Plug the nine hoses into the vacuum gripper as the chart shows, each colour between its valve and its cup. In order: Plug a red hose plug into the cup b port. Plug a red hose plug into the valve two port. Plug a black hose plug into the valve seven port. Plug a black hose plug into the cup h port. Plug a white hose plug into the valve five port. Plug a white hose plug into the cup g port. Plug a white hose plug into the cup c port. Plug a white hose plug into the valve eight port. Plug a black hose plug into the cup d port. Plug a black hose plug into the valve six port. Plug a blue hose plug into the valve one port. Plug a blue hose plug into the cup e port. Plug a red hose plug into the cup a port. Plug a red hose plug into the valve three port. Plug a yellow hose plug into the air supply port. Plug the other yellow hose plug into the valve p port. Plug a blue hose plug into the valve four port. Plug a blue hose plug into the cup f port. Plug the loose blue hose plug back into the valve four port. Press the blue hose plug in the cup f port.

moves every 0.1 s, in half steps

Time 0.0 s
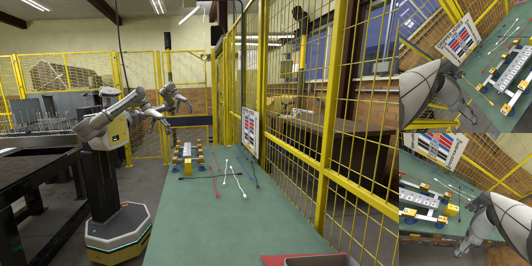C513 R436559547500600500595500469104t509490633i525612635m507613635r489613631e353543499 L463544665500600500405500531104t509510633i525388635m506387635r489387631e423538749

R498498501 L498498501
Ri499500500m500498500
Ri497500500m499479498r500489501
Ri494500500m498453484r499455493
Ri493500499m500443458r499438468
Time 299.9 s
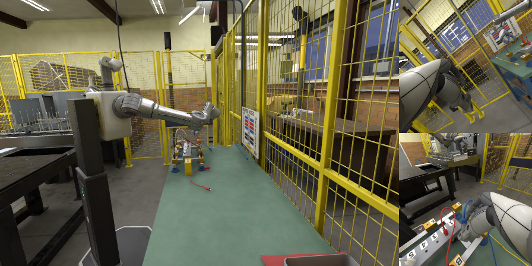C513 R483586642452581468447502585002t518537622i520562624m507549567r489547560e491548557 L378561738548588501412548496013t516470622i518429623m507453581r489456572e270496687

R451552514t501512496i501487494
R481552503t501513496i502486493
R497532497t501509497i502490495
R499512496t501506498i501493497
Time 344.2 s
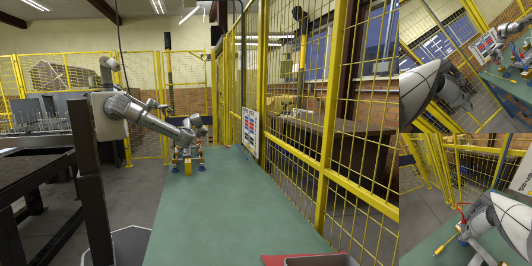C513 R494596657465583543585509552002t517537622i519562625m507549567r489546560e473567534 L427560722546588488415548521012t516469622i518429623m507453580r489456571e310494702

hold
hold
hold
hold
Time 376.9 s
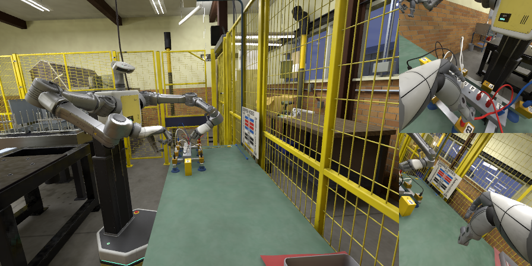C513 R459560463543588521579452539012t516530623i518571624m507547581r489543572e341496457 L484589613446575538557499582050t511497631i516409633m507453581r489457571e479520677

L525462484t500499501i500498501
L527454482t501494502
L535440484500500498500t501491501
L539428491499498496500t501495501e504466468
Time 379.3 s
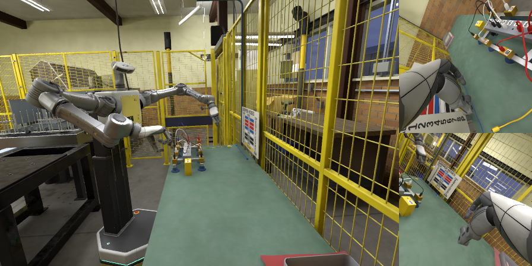C513 R459560463543588521579452539012t516530623i518571624m507547581r489543572e341497457 L531573646532595502501498600017t516473622i518428623m507453581r489457571e455499728

L533526541495486462500t500499500i500502500m500500499e481518524
L533532541497488462500t500495499i501507498m500500497r500500498e480542528
L533540541497490464500t500499500i500501500m499500500r501500500e479576532
L533552541497492462500i500498500r500500501
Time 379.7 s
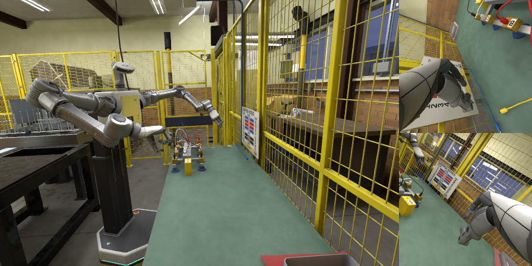C513 R459560463543588521579452539012t516530623i518571624m507547581r489543572e341497457 L541579656558582504491501600009t517468622i518433623m507453579r489457570e450507734

L535568542499492463500r500500501
L532584543501492465500
L531592539502494469500
L528594536503494474500
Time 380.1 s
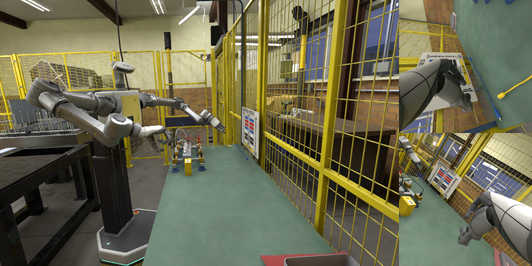C513 R459560463543588521579452539012t516530623i518571624m507547581r489543572e341497457 L548594663574566507488503599012t516469622i518429623m506453580r489457571e444535737

L522582528501496480500
L512564524502496484500
L507536514
hold
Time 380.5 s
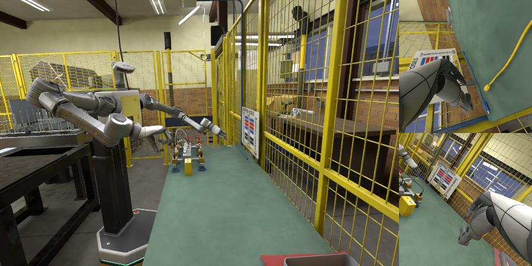C513 R460560463543588521579452539012t516530623i518571624m507547581r489543572e341497457 L552607668581558510486503599012t516469622i518429623m506453580r489457571e439555734

hold
hold
hold
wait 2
L498500500
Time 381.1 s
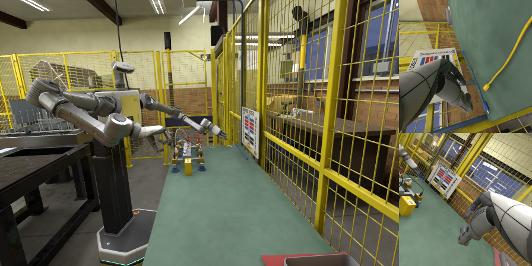C513 R460560463543588521579452539012t516530623i518571624m507547581r489543572e341497457 L552607668581558510485503599012t516469622i518429623m506453580r489457571e439555734

hold
hold
hold
L506518501500508500500
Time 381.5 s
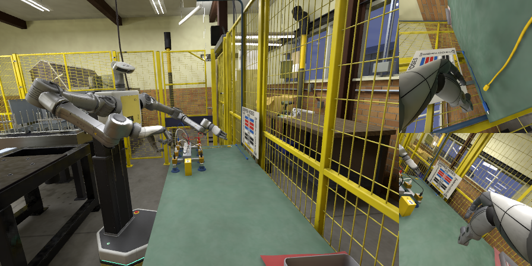C513 R459560463543588521579452539012t516530623i518571624m507547581r489543572e341497457 L552608668581558510486503599012t516469622i518429623m506453580r489457571e439556734

L516538502500518500500
L524552504500522500500
L524556504498522500500
L514554502498516500500
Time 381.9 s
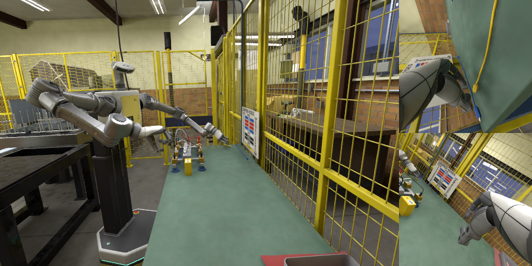C513 R460560463543588521579452539012t516530623i518571624m507547581r489543572e341497457 L557619668582557497501504600012t516469622i518429623m506453580r489457571e445555729

L506546501500508500500
L500534500
L498522501
L498510501
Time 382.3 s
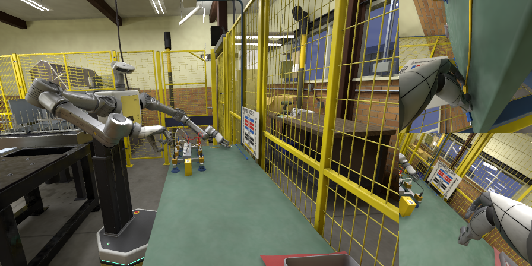C513 R459560463543588521579452539012t516530623i518571624m507547581r489543572e341496457 L558625667582557495503504600013t516470622i518429623m506453580r489457571e446558725

hold
Lt501497500i500503500
Lt501496501i500504501
L497510503
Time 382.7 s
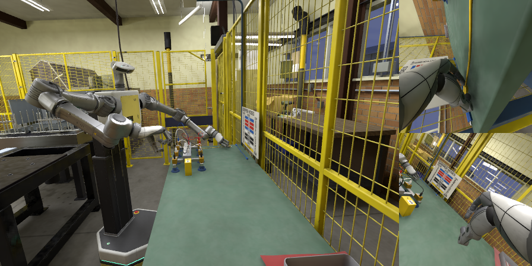C513 R459560463543588521579452539012t516530623i518571624m507547581r489543572e341497457 L558625667582557495503503600011t516470622i518431624m506454580r489457571e447558725

Lt501495500i501505500
L500510502t501495500i501506500
Lt501494500
Li501506499
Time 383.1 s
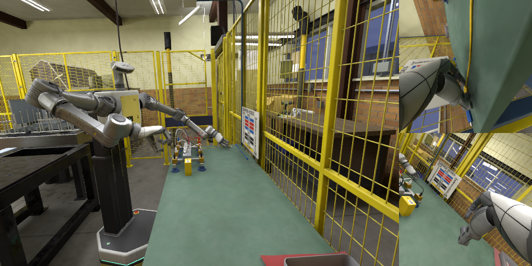C513 R459560463543588521579452539012t516530623i518571624m507547581r489543572e341497457 L558625667582557495503504600006t517466623i518434625m506454580r489457571e447558725

Lt501494500i501507499
hold
Lt501494499i501506499
L499508504t501497499i501504498
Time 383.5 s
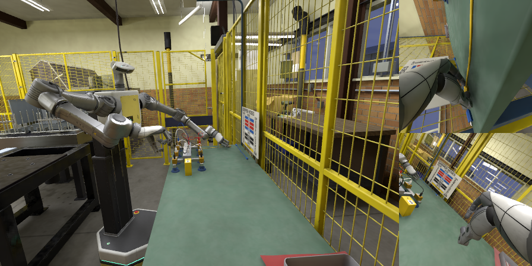C513 R459560463543588521579452539012t516530623i518571624m507547581r489543572e341497457 L558625667582557495503504600003t517464623i519436625m506454580r489457571e447558725

L499498504t501492497i502509495m500499498r500500498
L497486503t501487495i502514493m501500496r500500497
L497470503t501486495i502514493r500500497
L498456501t501491497i502509496m500500497r500500497
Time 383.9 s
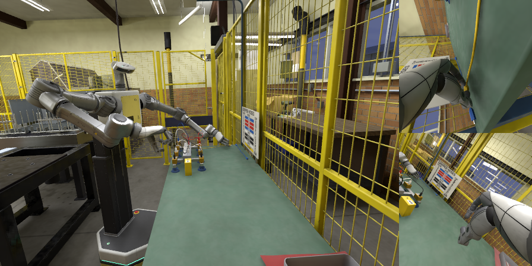C513 R460560463543588521579452539012t516530623i518571624m507547581r489543572e341497457 L558622667582558495503504600001t518463622i519438623m507454576r489457569e447556726

L498450501t500494498i501505498m500500497r500500497
L498458501t500494498m500500497r500500497
L498478501t500494498m500500497r500499497
Lt500494498i501506497m500500497r500499497
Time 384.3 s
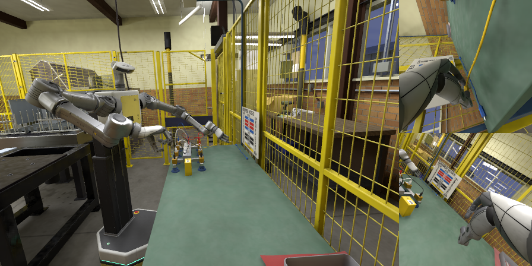C513 R459560463543588521579452539012t516530623i518571624m507547581r489543572e341496457 L558614668582558496503504600001t517463622i519437624m507453573r489456565e447551729

hold
Lt500494498m500499497r500499497
hold
L504476493495500503500
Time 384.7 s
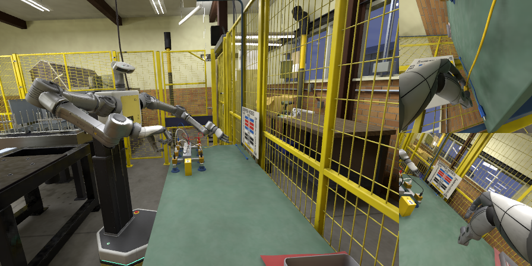C513 R459560463543588521579452539012t516530623i518571624m507547581r489543572e341496457 L558615668581558495503504600002t517463622i519437624m507452569r489455561e447551729

L513436481487500509500t500494498m500499499r500499499
L517410473484498514500t500493498i501507497
L515408475483496516500t500493498
L510410478483496516500t500494498
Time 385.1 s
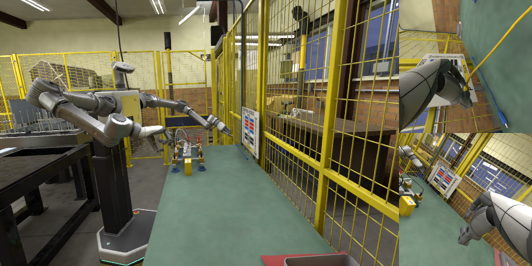C513 R460560463543588521579452539012t516530623i518571624m507547581r489543572e341496457 L561598662576565490500515599002t517463622i519437624m507451568r489454560e452538729

L507408481483496518500t500494498
L504404484482494520500t500493498
L502404490484494523500t500493498
L499406496484492523500t500492498i501508497
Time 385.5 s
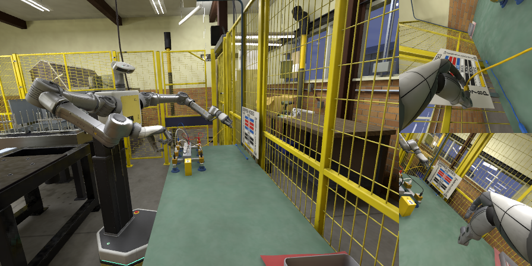C513 R460560463543588521579452539012t516530623i518571624m507547581r489543572e341496457 L562579659566574485493526596002t517463622i519437624m507451568r489454560e456520728

L494406499486490523500t501491497i502509496
L489410501486488523500t501489496i502511495
L488410505485488525500t501488495i502512494
L487416509485486525500t501487495i502513493
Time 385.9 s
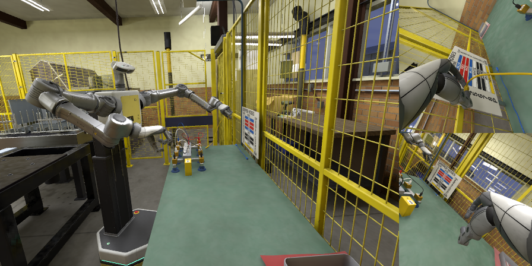C513 R459560463543588521579452539012t516530623i518571624m507547581r489543572e341496457 L560560659554582482479534592002t518463622i519438624m507451568r489454560e455502728

L487422511486486523500t501487495
L486438497487488517500t501487495e495444488
L487458470489494510500t501487495
L487472439489496503500t501488496i502511495
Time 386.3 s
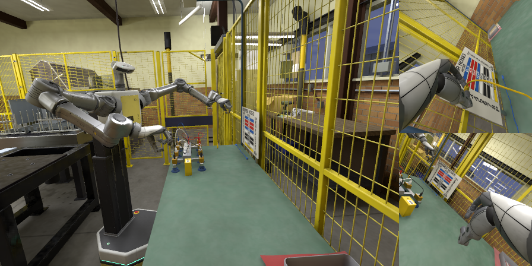C513 R459560463543588521579452539012t516530623i518571624m507547581r489543572e341496457 L557549655547586478469539586002t518463622i519438623m507451568r489454560e453490727

L486474416487496503500t500492497i501507497m500500499
L485470405486496505500t500494498i501505498r500499500
L484468401486496505500t500494498
L485470399486496507500t500494498
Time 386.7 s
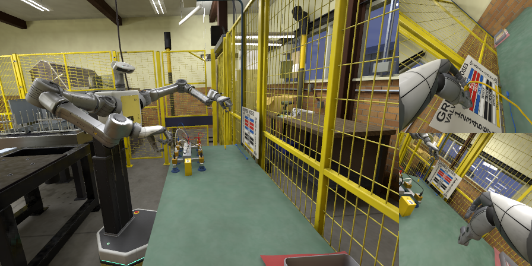C513 R460560463543588521579452539012t516530623i518571624m507547581r489543572e341496457 L555543635544585471464546581002t517463622i519437624m507452567r489453560e457492723

L483476399486494507500t500493498i501507497
L479480396485494509500t500494498i501506498
L479486396487494509500t500493498
L479488396487496509500t500494498
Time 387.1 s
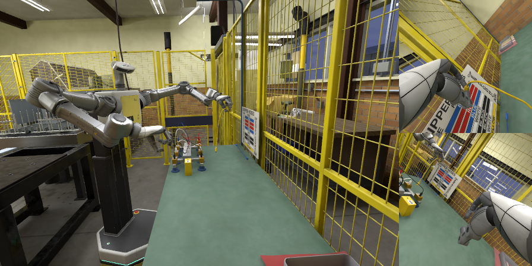C513 R459560463543588521579452539012t516530623i518571624m507547581r489543572e341496457 L551540615540585466459550576002t517463622i519437624m507452567r489453560e463496716

L479492398489496512500t500493498i501507497
L479496398491494512500t500492497i501508496
L477498397491494512500t500493498i501507497
L476500399493496513500t500492497i501508496
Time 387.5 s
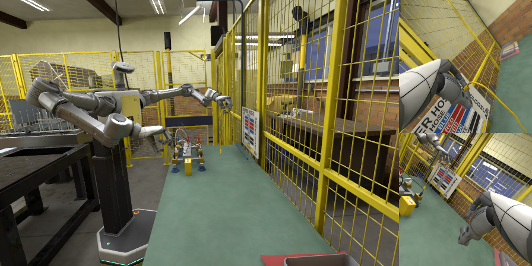C513 R459560463543588521579452539012t516530623i518571624m507547581r489543572e341496457 L547540592534586461451551570002t517463622i519438624m507452567r489453560e471501704

L476498399495496513500t501490497i502509496
L477496397495496513500t500492497i501508496
L477500397494496515500t501490497i502509496e527504412
L476502399496496516500t501489496i502510495e521496410
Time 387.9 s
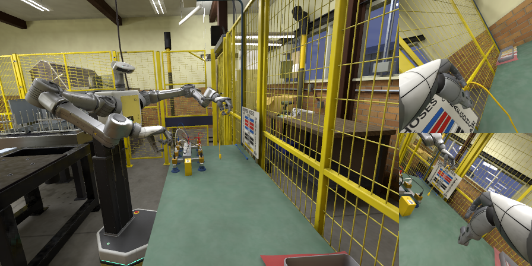C513 R459560463543588521579452539012t516530623i518571624m507547581r489543572e341496457 L542540567524588458443548567002t518463622i519438624m507452567r489453560e477503688

L476502399496498516500t501488495i502512494
L474502398497498514500t501487495i502513493
L475500397498498514500t501487495
L477500397498498514500t501487495
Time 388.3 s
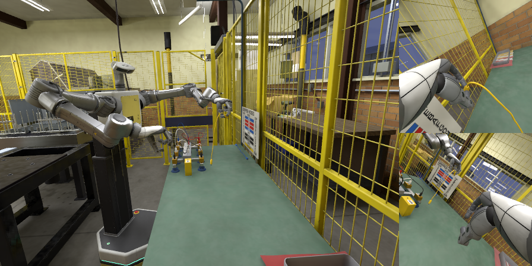C513 R460560463543588521579452539012t516530623i518571624m507547581r489543572e340496458 L537541545514589457437542566002t518462622i519438623m507452567r489453560e480502669

L477500397498500514500t501487495e496484387
L476502399500500515500t501487495e486476385
L476500401500500515500t501487495
L471502402500500516500t501487495
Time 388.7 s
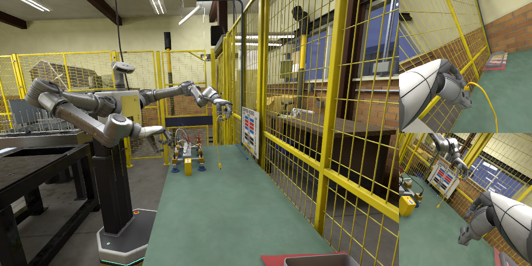C513 R459560463543588521579452539012t516530623i518571624m507547581r489543572e340496458 L533542526505590457433535566002t518462622i519438623m507452567r489453560e477497646

L471504404502500517500t501487495
L466514407502502517500t501487495
L457522411503504519500t501487495
L447542439504504524500t501487495
